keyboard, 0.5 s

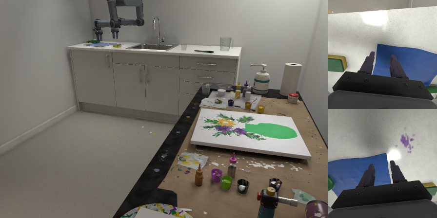R -650 363 3327, 0 100 0, 89 0 -46, 44. L -802 362 3080, 0 100 0, -84 0 55, 44. Base. Camera 617, 0 39 92, 100 0 0

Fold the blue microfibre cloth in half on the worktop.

R> f18 s1 L> d3 f18 s1 B 0 0 0.1
